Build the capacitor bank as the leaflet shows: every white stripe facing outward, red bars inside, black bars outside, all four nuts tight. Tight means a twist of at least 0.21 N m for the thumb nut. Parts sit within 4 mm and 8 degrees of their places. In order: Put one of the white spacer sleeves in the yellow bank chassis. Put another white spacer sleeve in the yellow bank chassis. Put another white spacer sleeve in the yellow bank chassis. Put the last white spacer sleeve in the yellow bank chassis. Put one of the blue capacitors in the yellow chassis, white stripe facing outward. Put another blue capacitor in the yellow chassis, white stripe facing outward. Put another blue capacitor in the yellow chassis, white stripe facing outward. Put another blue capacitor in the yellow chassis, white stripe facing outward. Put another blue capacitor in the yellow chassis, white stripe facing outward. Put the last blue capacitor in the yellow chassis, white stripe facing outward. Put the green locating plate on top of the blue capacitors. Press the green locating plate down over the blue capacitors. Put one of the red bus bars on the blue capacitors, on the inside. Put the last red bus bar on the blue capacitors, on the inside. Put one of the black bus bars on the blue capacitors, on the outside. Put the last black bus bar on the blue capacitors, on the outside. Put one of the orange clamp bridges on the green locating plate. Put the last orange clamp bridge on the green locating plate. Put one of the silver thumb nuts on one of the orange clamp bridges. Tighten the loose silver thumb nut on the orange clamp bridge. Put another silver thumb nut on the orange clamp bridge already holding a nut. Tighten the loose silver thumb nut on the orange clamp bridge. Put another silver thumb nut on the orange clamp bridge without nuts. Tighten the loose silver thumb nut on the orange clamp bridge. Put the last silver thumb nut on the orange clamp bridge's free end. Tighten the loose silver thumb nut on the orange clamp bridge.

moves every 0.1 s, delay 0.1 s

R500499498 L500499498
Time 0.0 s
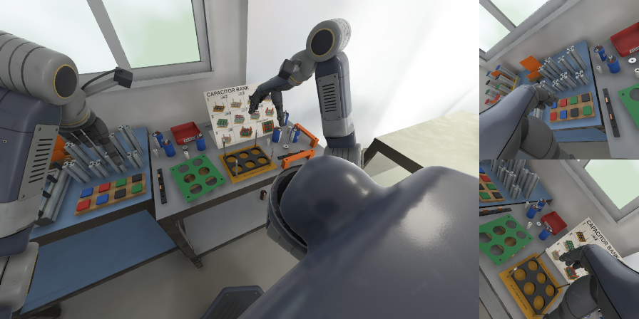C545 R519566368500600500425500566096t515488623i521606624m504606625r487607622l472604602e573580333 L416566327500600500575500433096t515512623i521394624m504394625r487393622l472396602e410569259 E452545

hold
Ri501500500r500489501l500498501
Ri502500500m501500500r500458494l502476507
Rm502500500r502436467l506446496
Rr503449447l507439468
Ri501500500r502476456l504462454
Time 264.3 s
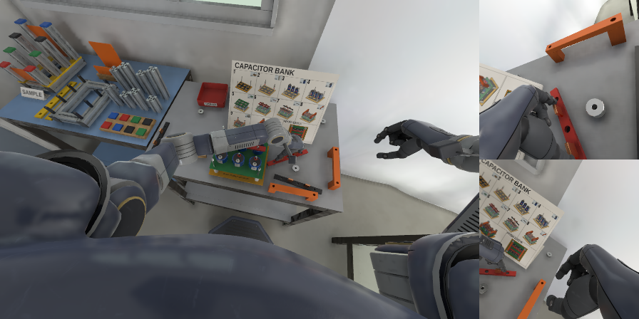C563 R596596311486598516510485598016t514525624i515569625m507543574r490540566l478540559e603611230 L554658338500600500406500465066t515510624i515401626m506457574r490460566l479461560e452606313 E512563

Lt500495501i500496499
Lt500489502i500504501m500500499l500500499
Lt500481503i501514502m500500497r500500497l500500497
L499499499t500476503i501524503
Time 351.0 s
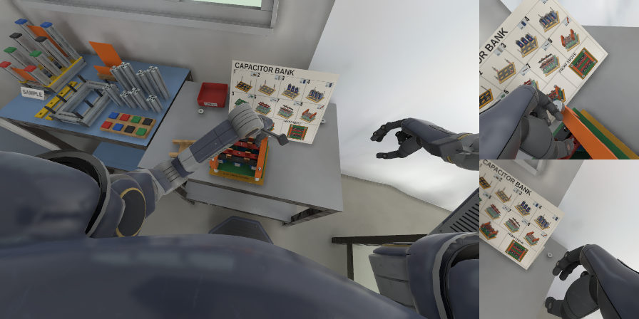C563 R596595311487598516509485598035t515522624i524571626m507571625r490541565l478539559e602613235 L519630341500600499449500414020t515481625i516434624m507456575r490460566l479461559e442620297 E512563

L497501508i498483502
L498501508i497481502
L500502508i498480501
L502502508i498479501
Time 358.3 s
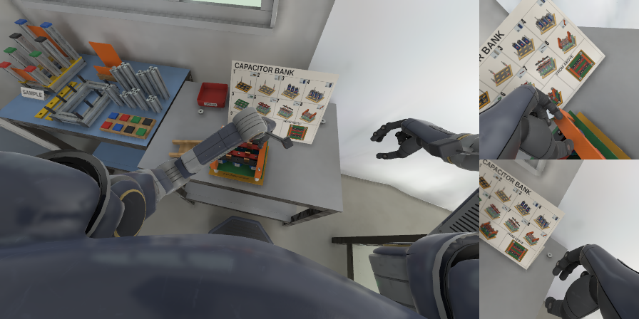C563 R596595311486598516509485598035t515522624i524571626m507571625r490541565l478539559e601613235 L521631339500600500449500414021t515481625i516432624m507456575r490460566l479461559e443620296 E512563

L492499504i498492501
L493499505i498491501
L494500506i498490501
L494500507i497488501
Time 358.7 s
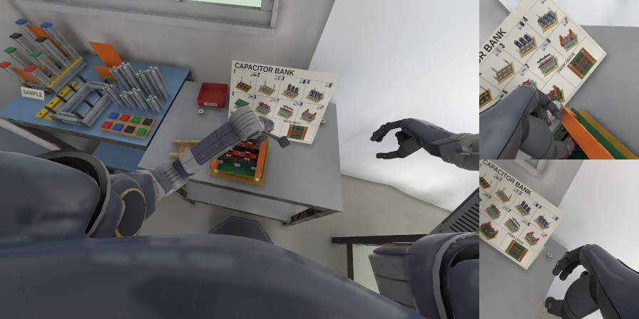C563 R596595311487598516509485598035t515522624i524571626m507571625r490541565l478539559e601613235 L520631340500600500449500414021t515481625i516433624m507456575r490460566l479461559e442620296 E512563

L494500508i497487501
L496501509i497485501
L498501509i497483501
L499501508i498482502
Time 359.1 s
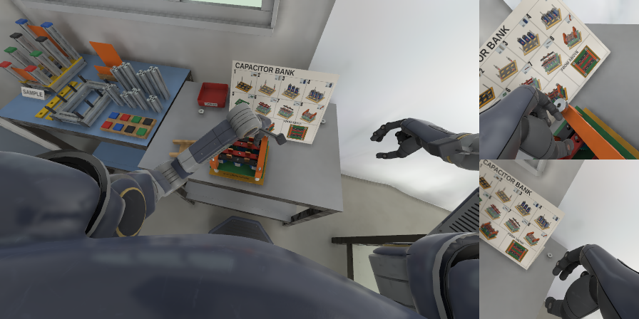C563 R596595311487598516509485598035t515522624i524571626m507571625r490541565l478539559e602613235 L518631342500600500449500414021t515481625i515433624m507456575r490460566l479461559e442620296 E512563

L501501508i498480502
L503501507i498480501
L505502505i499483500
L505500504i501493499e500495508
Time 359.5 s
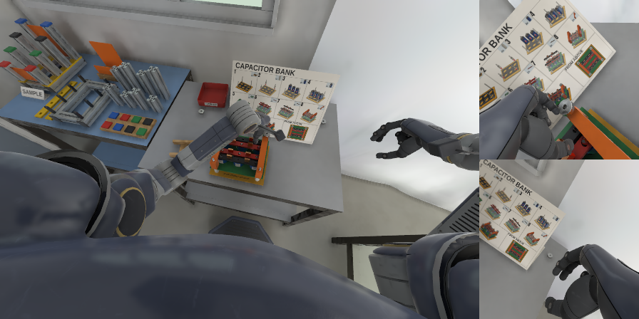C563 R596595311487598516509486599035t515522624i524571626m507571625r490541565l478539559e602613234 L518632345500600500450500414030t515481625i513414626m507456575r490460566l479461559e442620296 E512563

L504498502i502507500
L503498501i502512500
L503499501i501512500
L504500500i501509500
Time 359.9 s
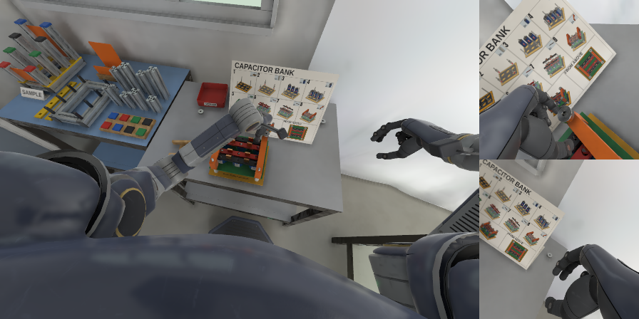C563 R596595311487598516509485598035t515522624i524571626m507571625r490541565l478539559e602613234 L520631346500600500449500414028t515481625i514420626m507456575r490460566l479461559e442618299 E512563

L504500499i501509500
L503500498
Li501507499
Li502507499
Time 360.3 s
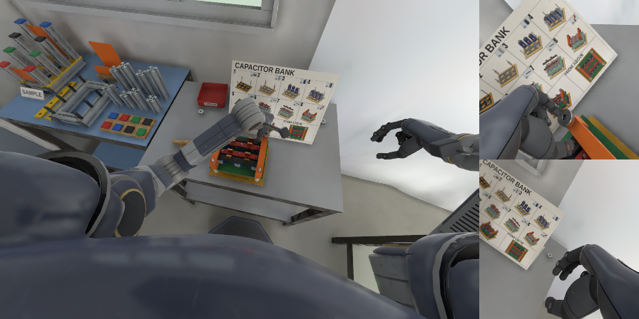C564 R596595311487598516509485598035t515522624i524571626m507571625r490541565l478539559e602613234 L521631347500600500450500413025t515481625i515424626m507456575r490460566l479461559e443617299 E512563

Li502507499
L501500496i502508499
L503500495
L505499494
L506499493i502508499
L505499492i502509499
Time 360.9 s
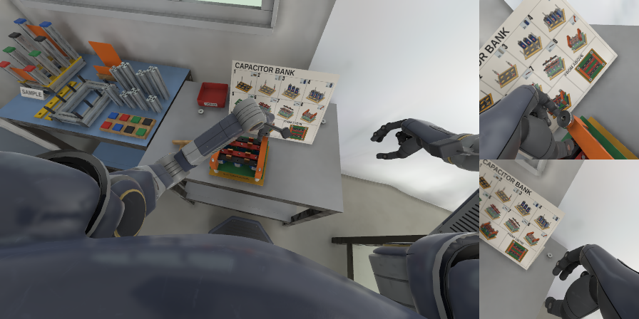C564 R596595311487598516509485599035t515522624i524571626m507571625r490541565l478539559e602613234 L522631346500600500450500413025t515481625i514424626m507456575r490460566l479461559e444617300 E512563

L504500491
L503500490i502511498
L502500490i502513498
L501500490
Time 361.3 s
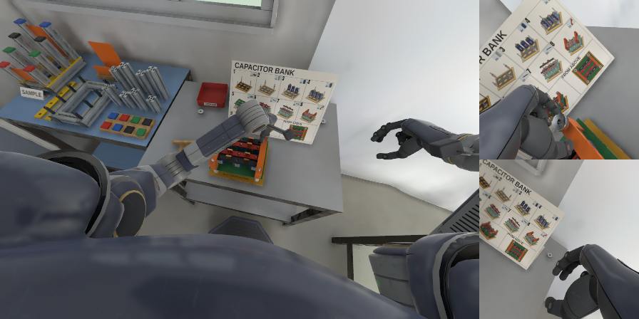C564 R596595310486598516509485599035t515522624i524571626m507571625r490541565l478539559e601613234 L524631344500600500450500414026t515481625i516422626m507456575r490460566l479461559e445617300 E512563

L499500490i501515498
L497500491
L495500492i500513498
L494500494i499509498
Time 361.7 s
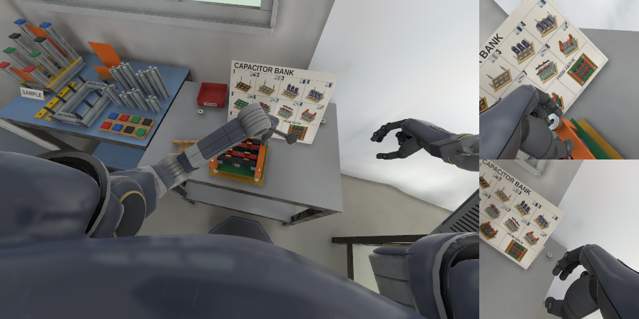C563 R595595311486598516509485598035t515522624i524571626m507571625r490541565l478539559e601613234 L525631341500600500449500414021t515481625i517433625m507456575r490460566l479461559e445618299 E512563

L494500495i499504499
L494500496i498500500
L495499496i498496501
L494499497i498494501
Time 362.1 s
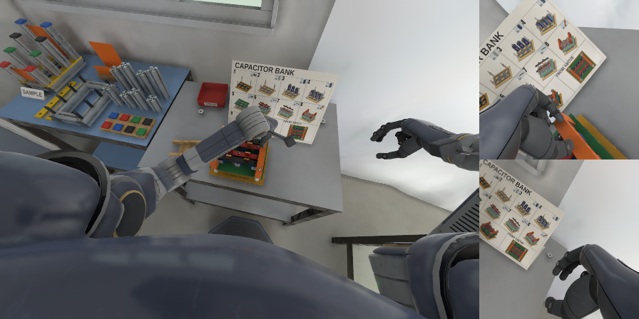C563 R596595311487598516509485598035t515522624i524571626m507571625r490541565l478539559e602613235 L524631339500600500449500414019t515481625i516436624m507456575r490460566l479461559e444619298 E512563

L493500498i499493501
L493500499i499492501
L493500501i499492501
L493500503i499492501
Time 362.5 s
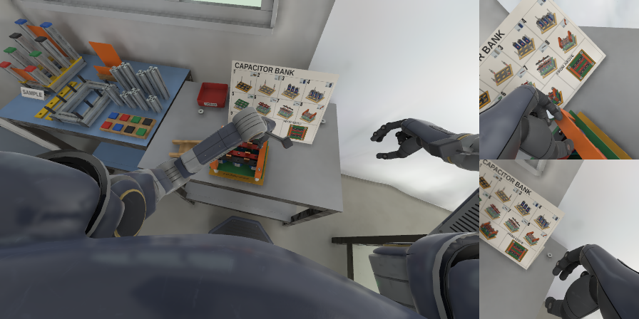C563 R596595311486598516509485598035t515522624i524571626m507571625r490541565l478539559e601613235 L521631339500600500449500414021t515481625i516432625m507456575r490460566l479461559e443620296 E512563

L493500504i498491501
L493500505i498490501
L493501506i498488501
L494501507i497487501
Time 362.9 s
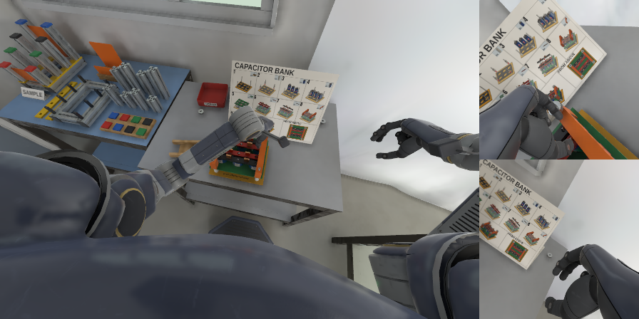C563 R596595311486598516509485598035t515522624i524571626m507571625r490541565l478539559e601613235 L520631340500600500449500414021t515481625i516432625m507456575r490460566l479461559e442620296 E512563

L495501508i497485501
L497501509i497484501
L498501509i498483501
L500501508i498481501
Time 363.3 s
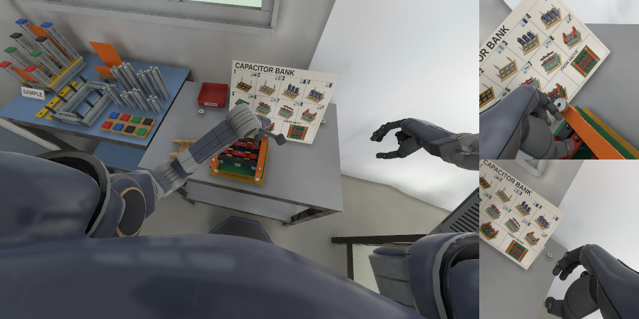C563 R596595311487598516509485598035t515522624i524571626m507571625r490541565l478539559e602613235 L518631343500600500449500414021t515481625i515432624m507456575r490460566l479461559e442620296 E512563

L502501507i498481501
L504501506i499483501
L504501504i500492500
L503500503i502504500
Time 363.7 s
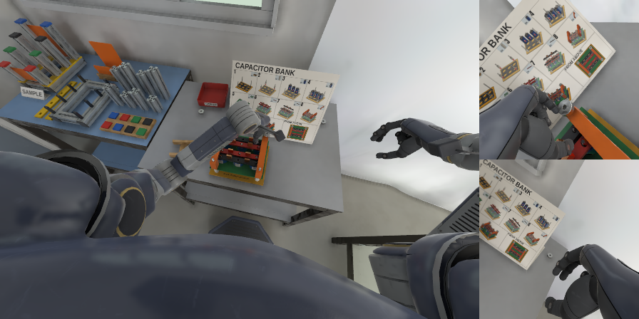C563 R596595311487598516509486599035t515522624i524571626m507571625r490541565l478539559e602613234 L518632345500600500449500414031t515481625i513413626m507456575r490460566l479461559e442619296 E512563

L503499502i502512500
L503499501i502512500
L504500501i501509500
L505500499i501508500
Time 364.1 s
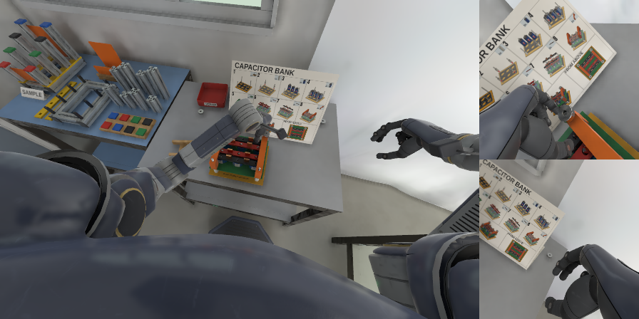C563 R596595311487598516509485598035t515522624i524571626m507571625r490541565l478539559e602613234 L520632346500600500449500414027t515481625i514421626m507456575r490460566l479461559e443618298 E512563

L506499497
L506499495i501506499
L506499494i502507499
L505500493i502508499
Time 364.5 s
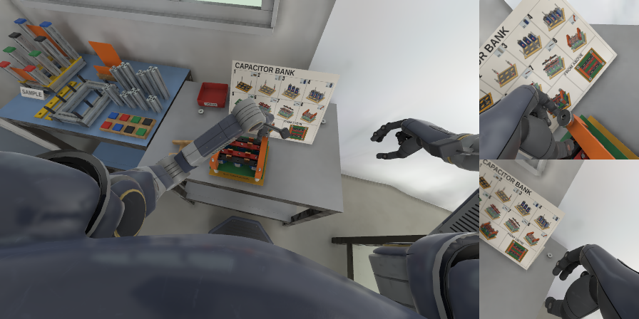C564 R596595311487598516509485599035t515522624i524571626m507571625r490541565l478539559e602613234 L522632346500600500450500413026t515481625i514423626m507456575r490460566l479461559e444618299 E512563

L504500492i502509499
L504500491i502510499e500498503
L503499491i502512499e500498503
L501499491i502513498
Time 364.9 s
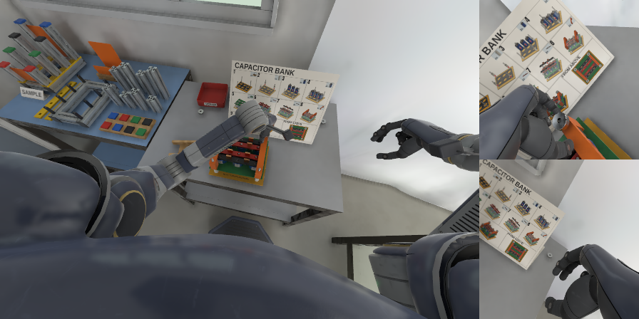C564 R596595311486598516509485599035t515522624i524571626m507571625r490541565l478539559e601613234 L524632345500600500450500414027t515481625i515421626m507456575r490460566l479461559e444617300 E512563

L500500491i501514498
L499500491i501515498
L498500492i500515498
L496499493
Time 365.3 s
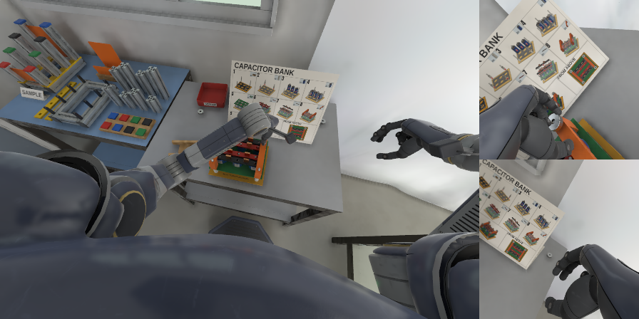C563 R595595311486598516509485598035t515522624i524571626m507571625r490541565l478539559e601613234 L525632342500600500449500414024t515481625i517426626m507456575r490460566l479461559e445618299 E512563

L494499494i499509498
L494500495i499503499
L494501496i499500500
L495500496i499496501
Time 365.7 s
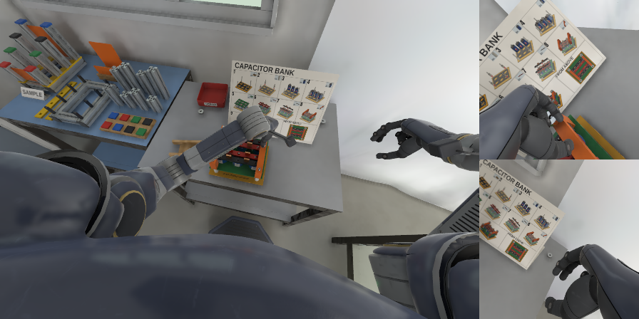C563 R596595311487598516509485598035t515522624i524571626m507571625r490541565l478539559e601613235 L524632340500600500449500414019t515481625i516437624m507456575r490460566l479461559e444619298 E512563

L494500497i499494501
L493500498i499493501
L493500500i499493501
L492500502i499493501
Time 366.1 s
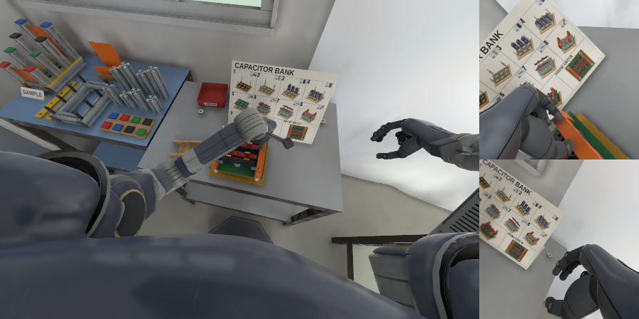C563 R596595311486598516509485598035t515522624i524571626m507571625r490541565l478539559e601613235 L522632339500600500449500414021t515481625i516432624m507456575r490460566l479461559e443620296 E512563

L491500503i499492501
L491501504i498491501
L492501506i498490501
L493501507i498489501
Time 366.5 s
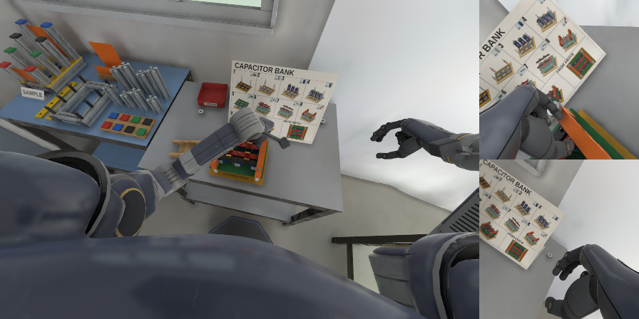C563 R596595311486598516509485598035t515522624i524571626m507571625r490541565l478539559e601613235 L520632339500600500449500414021t515481625i516432625m507456575r490460566l479461559e442621295 E512563

L494501508i497488501
L495501509i497486501
L497501509i497484501
L498501509i498482501
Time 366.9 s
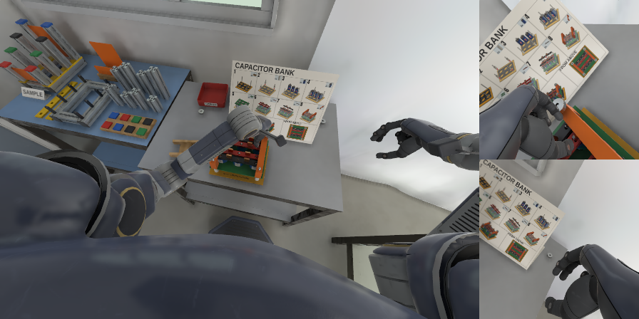C563 R596595311487598516509485598035t515522624i524571626m507571625r490541565l478539559e602613235 L518632342500600500449500414021t515481625i515434624m507456575r490460566l479461559e442621296 E512563

L500501508i498481501
L502501507i498480501
L505501505i499483501
L504500505i500491500
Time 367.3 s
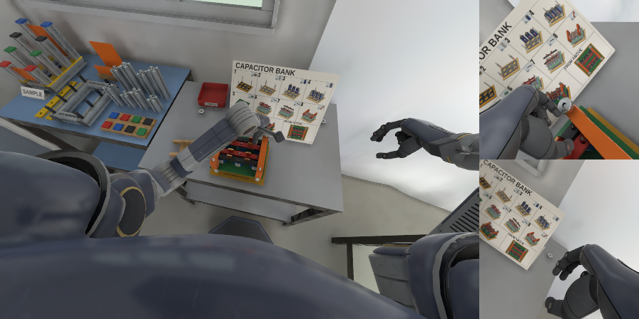C563 R596595311487598516509485598035t515522624i524571626m507571625r490541565l478539559e602613235 L518632344500600500450500414029t515481625i513418625m507456575r490460566l479461559e442620296 E512563

L503499503i501500500
L502499502i502510500
L503499501i502512500
L504500500i501510500
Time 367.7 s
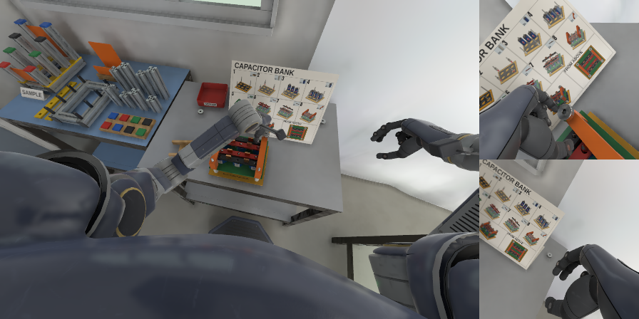C563 R596595311487598516509485598035t515522624i524571626m507571625r490541565l478539559e601613234 L519632346500600500449500414028t515481625i514418626m507456575r490460566l479461559e442619298 E512563

L505500500i501508500
Li501507500
L502500497i501506500
Li502506499
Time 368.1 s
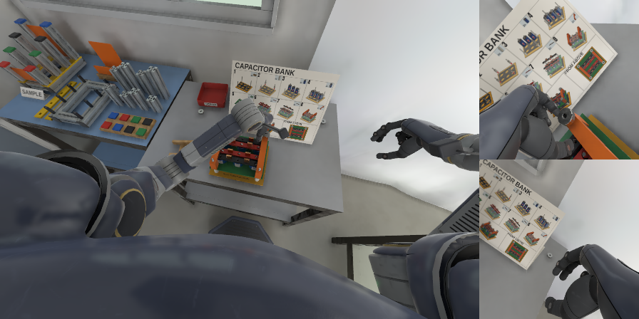C564 R596595311487598516509485598035t515522624i524571626m507571625r490541565l478539559e602613234 L521632347500600500450500413025t515481625i514424626m507456575r490460566l479461559e443618299 E512563

hold
Li502506499
L503500495
L506499494i502506499
L507499493i502507499
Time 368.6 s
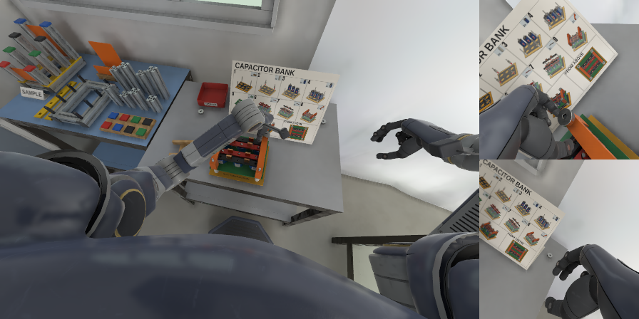C564 R596595311487598516509485599035t515522624i524571626m507571625r490541565l478539559e602613234 L522632346500600500450500413025t515481625i514424625m507456575r490460566l479461559e444618299 E512563

L506500492
L505500491i502509499
L505500490i502510499
L504500489i503512499
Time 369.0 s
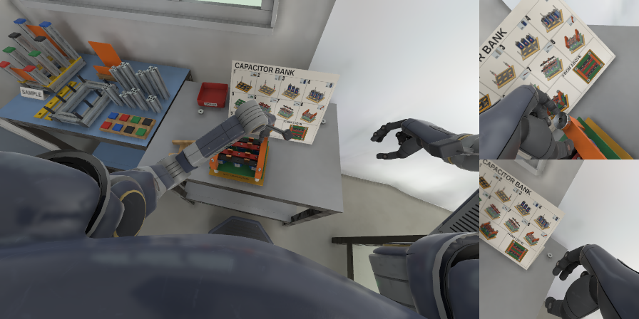C564 R596595310487598516509485599035t515522624i524571626m507571625r490541565l478539559e601613234 L524632345500600500450500413027t515481625i514421625m507456575r490460566l479461559e445618299 E512563

L503500489i503513499
L502500488i503515498
L501500488i502517498
L498500490
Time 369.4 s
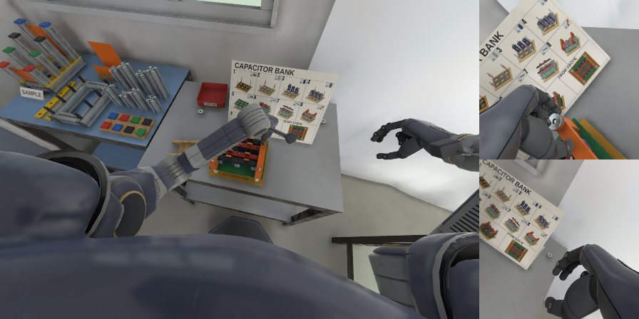C564 R595595310486598516509485598035t515522624i524571626m507571625r490541565l478539559e601613234 L525632342500600500449500414026t515481625i517423626m507456575r490460566l479461559e445618298 E512563

L496500492i501516497
L494500495i500509498
L495500495i499499500e497500500
L496500495i498491502
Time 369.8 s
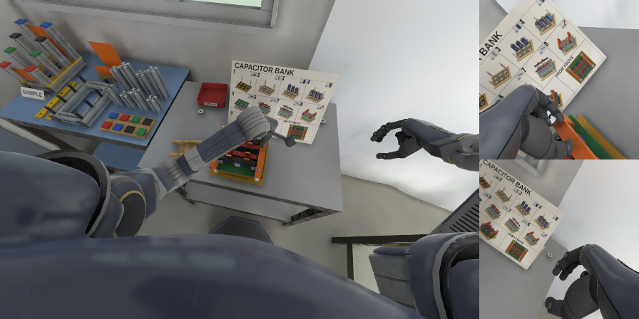C563 R596595311487598516509485598035t515522624i524571626m507571625r490541565l478539559e602613235 L524632340500600500449500414019t515481625i517438623m507456575r490460566l479461559e445619298 E512563

L495499496i498489502
L494499497i499490502
L493499499i499492501
L492499502i498493501
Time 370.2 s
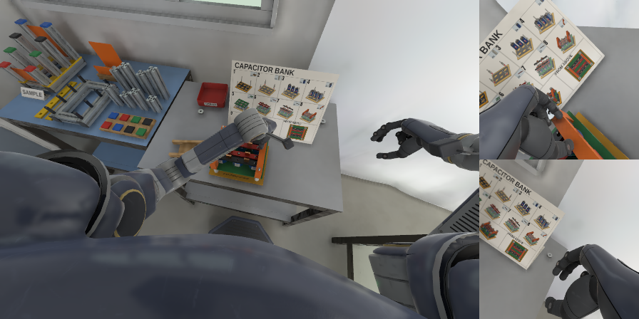C563 R596595311486598516509485598035t515522624i524571626m507571625r490541565l478539559e601613235 L522632338500600500449500414023t515481625i516429626m507456575r490460566l479461559e443620297 E512563

L491500504i498494500
L491500505
L489500507i497494500
L489499509
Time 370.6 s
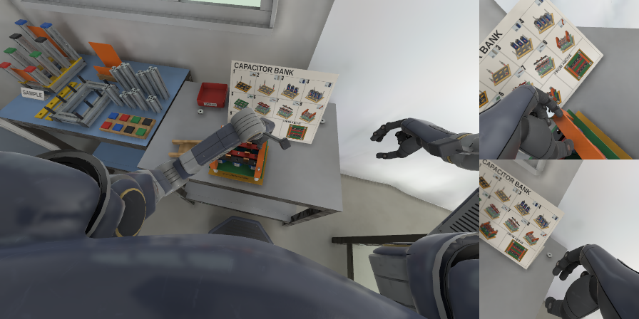C563 R595595311486598516509485598035t515522624i524571626m507571625r490541565l478539559e601613235 L521632339500600500447500415024t515481625i518427626m507456575r490460566l479461559e441620296 E512563

L498500500500500500500i495495500
L499500500500498500500i494494500
hold
Li496495499
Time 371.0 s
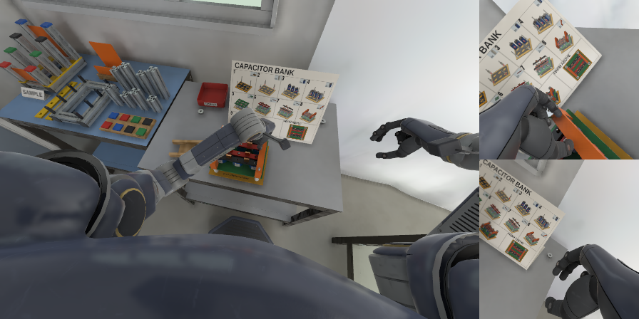C563 R595595311487598516509485598035t515522624i524571626m507571625r490541565l478539559e602613235 L522632338501600499447500415024t515481625i515426626m507456575r490460566l479461559e443620295 E512563

hold
hold
L495499498501497501500
L495498496
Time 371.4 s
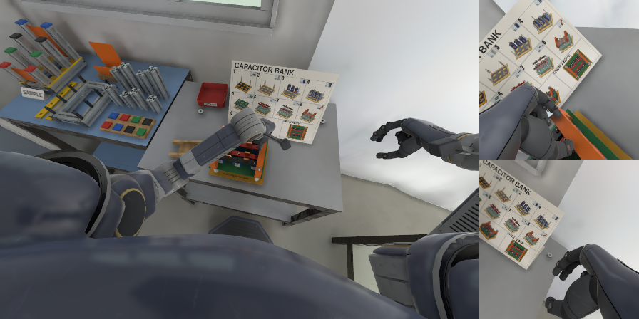C563 R595595311486598516509485598035t515522624i524571626m507571625r490541565l478539559e601613235 L521632337500600499448499415025t515481625i514425625m507456575r490460566l479461559e442621295 E512563

L498492502501495500500
L501487509500491500500i498498501
L504489516500487500500i499498501
L506496520500485500500i499499501
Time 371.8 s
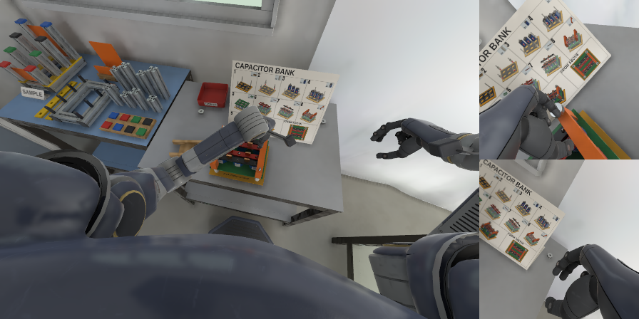C563 R596595311487598516509485598035t515522624i524571626m507571625r490541565l478539559e602613235 L522628340500600500459500409027t515481625i513422626m507456575r490460566l479461559e447618300 E512563

L506498519500485500500i501504500
L504498516501486500500i502504500
L501499509501492500500
L500499502
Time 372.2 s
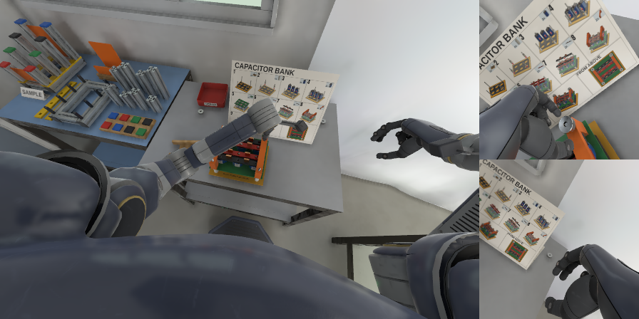C563 R596595311487598516509485598035t515522624i524571626m507571625r490541565l478539559e601613234 L524628347500600500477500403025t515481625i515425626m507456574r490460566l479461559e451615304 E512563

L499499499
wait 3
L499500499
hold
L499500499
hold
L499500499
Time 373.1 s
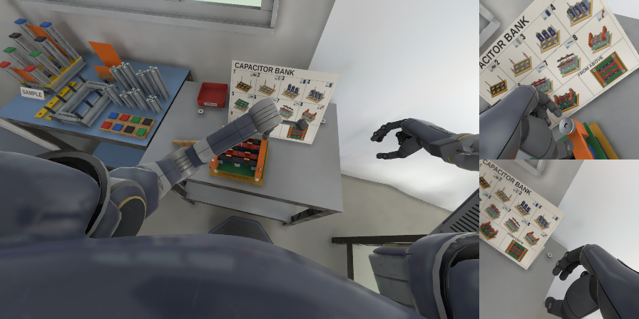C563 R596595311487598516509485598035t515522624i524571626m507571625r490541565l478539559e601613234 L524628347500600500477500403025t515481625i515426626m507456574r490460566l479461559e451615304 E512563

hold
Li500499500
Lt500507501i501491501m499499511
Lt500518501i504480501m498486535
Lt500527499i506477500m499463547
Lt500525497i506481498m500443537
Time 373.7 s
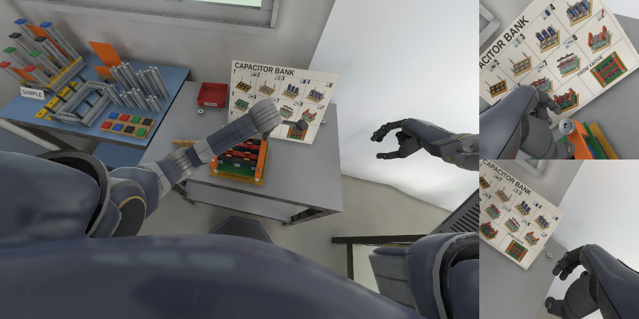C563 R596595311487598516509485598035t515522624i524571626m507571625r490541565l478539559e601613234 L524628347500600500477500403056t515497626i519407627m505444609r490460566l479461559e451615304 E512563

Li505487497m502451516
Lm501472502
Lm501489500
Lm500496500
